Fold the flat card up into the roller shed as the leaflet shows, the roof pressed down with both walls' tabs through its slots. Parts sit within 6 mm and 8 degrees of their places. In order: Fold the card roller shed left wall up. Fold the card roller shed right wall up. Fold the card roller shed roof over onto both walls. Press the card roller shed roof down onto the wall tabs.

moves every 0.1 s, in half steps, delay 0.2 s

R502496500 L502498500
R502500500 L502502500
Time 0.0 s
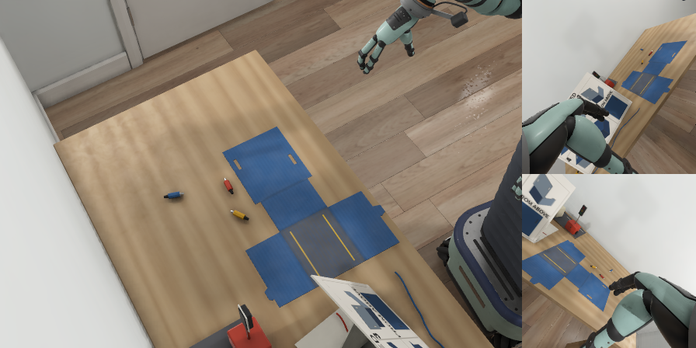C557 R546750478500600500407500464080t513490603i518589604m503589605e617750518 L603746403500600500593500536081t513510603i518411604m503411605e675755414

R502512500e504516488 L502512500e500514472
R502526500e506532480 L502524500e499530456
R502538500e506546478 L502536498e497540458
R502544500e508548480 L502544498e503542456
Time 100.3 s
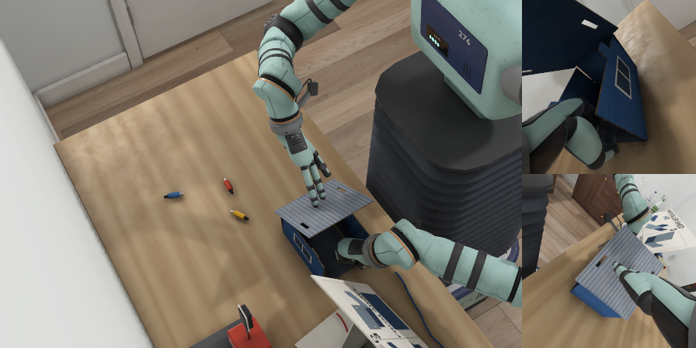C557 R501785439494599516538517409025t546587562i522621581m503629585e496769518 L527816400501600500592499460000t513465590i516459591m505462553e614764362

L532478491
Rm500499501 L532478493
Rm500499502 L534480493
L534478495t505481486
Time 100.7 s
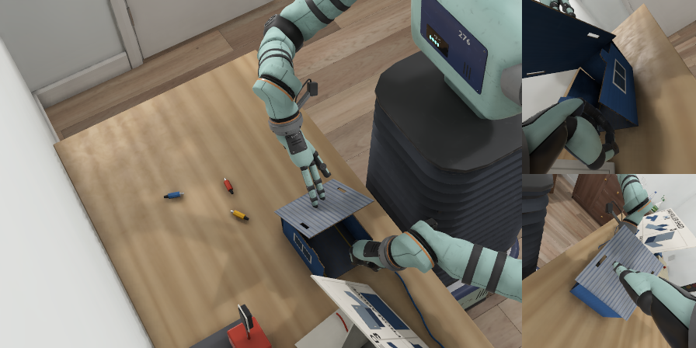C557 R501785439494599516538517409024t546587562i522621581m504628586e496769518 L534812397501600500592499460000t513465590i516459591m505462553e621759359

Rm500500501 L536478499
Rm500501499 L536476499
L534478501
L534480505
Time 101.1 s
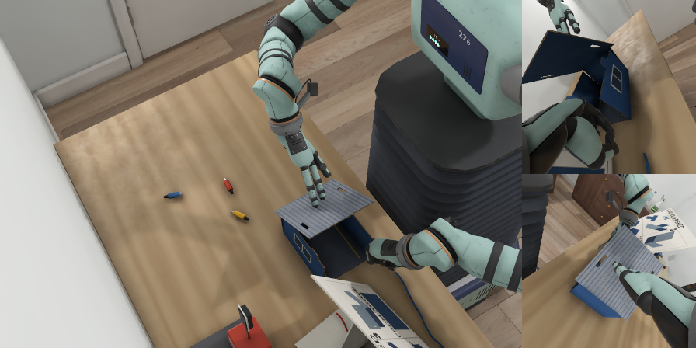C557 R501785439494599516538517409024t546587562i522621581m504628587e496769518 L541808395501600499592499460000t513465590i516459591m505462553e628752357

Rm500501499 L532480507
L530482509
Rm500501499 L530484511
Rm500499501 L530484513
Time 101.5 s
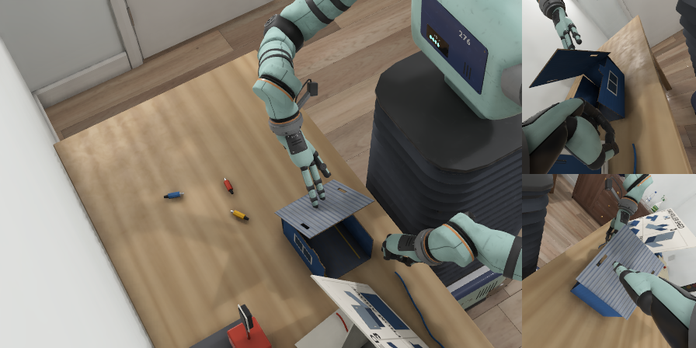C557 R501785439494599516538517409025t546587562i522621581m504629585e496769518 L548803395501600499592499460000t513465590i516459591m505462553e634745356

L526486512
L526488510
L524488510
Rm500500499 L522488510
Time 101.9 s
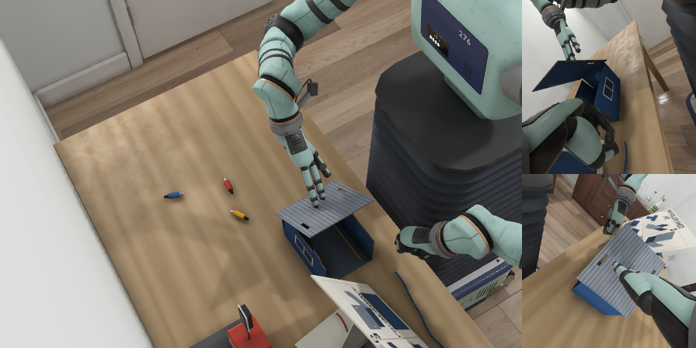C557 R501785439494599516538517409025t546587562i522621581m504629585e496769518 L555800397501600499592499460000t513465590i516459591m505462553e639740356

L516492508
hold
Rm500499501
hold
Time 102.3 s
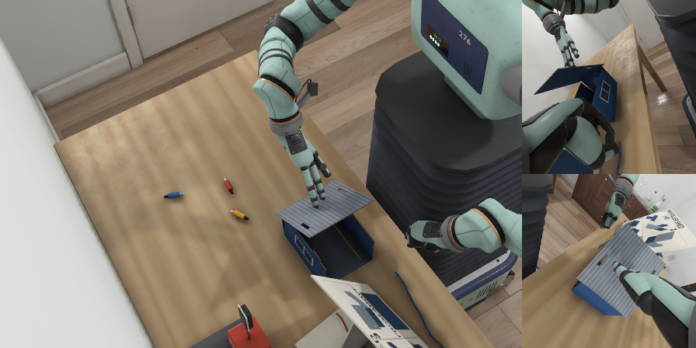C557 R501785439494599516538517409025t546587562i522621581m504629585e496769518 L559799399501600499592499460000t513465590i516459591m505462553e642735356

hold
hold
Rm501499501
hold
Rm501499502
Rm500499502
hold
Rm500501500
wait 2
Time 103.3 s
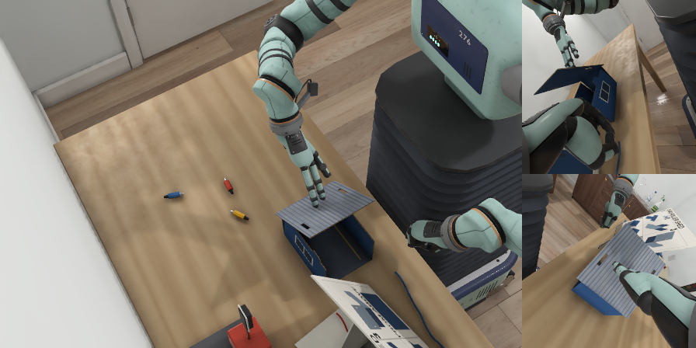C557 R501785439494599516538517409024t546587562i522621581m504628587e496769518 L559799399501600500592499460000t513465590i516459591m505462553e642735356

Rm499500500
hold
Rm499499500
R502498500
R504500496502498502500m500501499
R504502494504498504500m500501499
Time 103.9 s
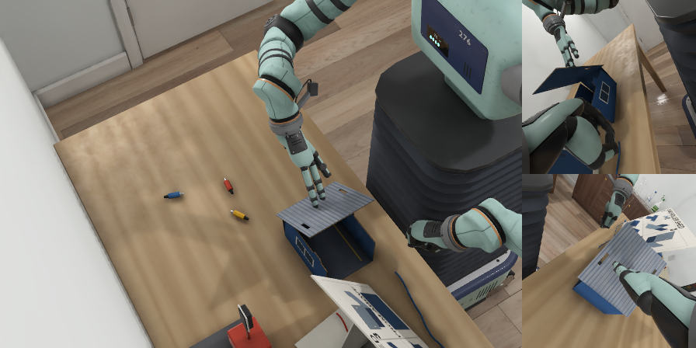C557 R501785439494599516538517409024t546587562i522621581m503629586e496769518 L559799399501600500592499460000t513465590i516459591m505462553e642735356

R504502494506500504500
R506500494506500502500
R506498494506500502500
R506498494508500504500
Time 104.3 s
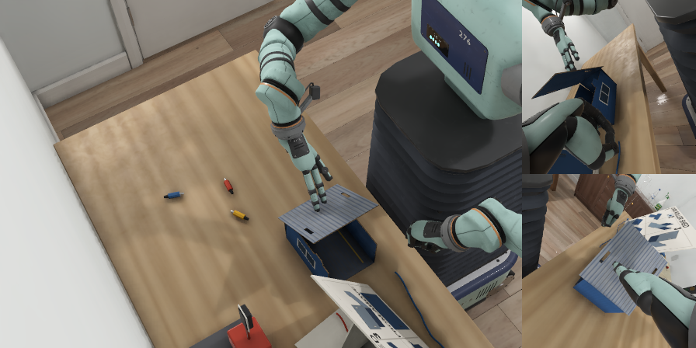C557 R502786438492598518538520410025t546587562i522621581m503629585e496768516 L559799399501600500592499460000t513465590i516459591m505462553e642735356

R506498494508500504500
R506496492506500502500
R508498492506500502500m501499501e504496480
R506498492504500504500
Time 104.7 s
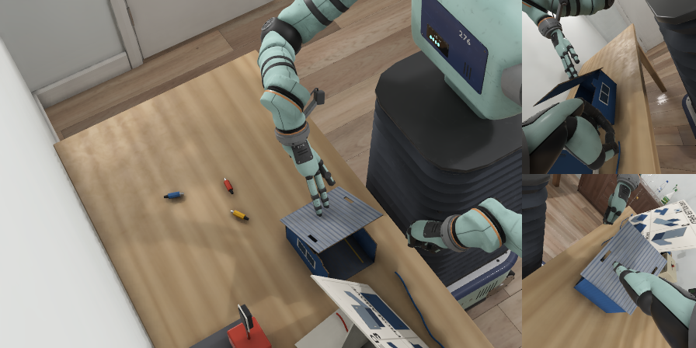C557 R503786436490597524538526411025t546587562i522621581m503629585e494766512 L559799399501600500592499460000t513465590i516459591m505462553e642735356

R506498492504500502500
R506498496m500499501
hold
Rm500499501
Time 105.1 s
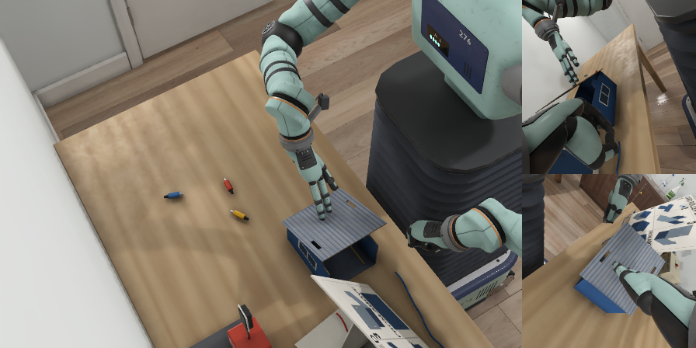C557 R504786434488595528537530412024t546587562i522621581m504629586e495764508 L559799399501600500592499460000t513465590i516459591m505462553e642735356

Rm500499501
hold
Rm500499501
hold
R500498504m500499501
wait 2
Rm499500501
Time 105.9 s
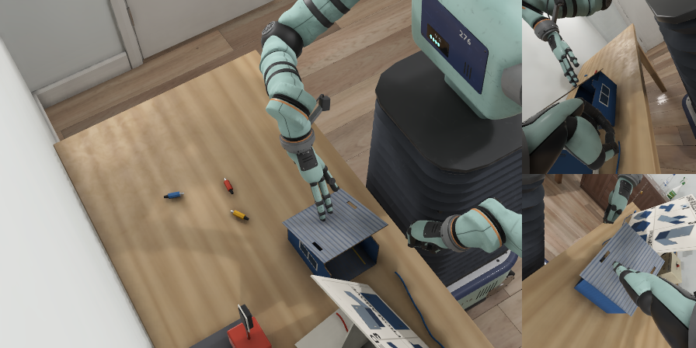C557 R504786433488595528537530412024t546587562i522621581m504628587e495764508 L559799399501600500592499460000t513465590i516459591m505462553e642735356

hold
Rm499501500
Rm500501499
hold
hold
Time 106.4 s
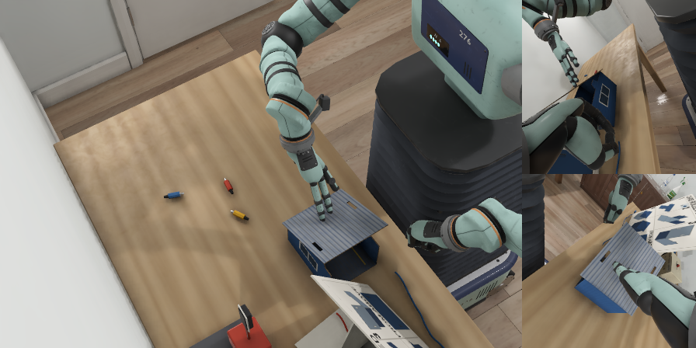C557 R504786434488595528537530412024t546587562i522621581m503628587e495764508 L559799399501600500592499460000t513465590i516459591m505462553e642735356

hold
Rm500501498
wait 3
Rm501502497
Rm501503496
hold
hold
R502500500m500503496
R504504498m500502495
R504506498m500502495
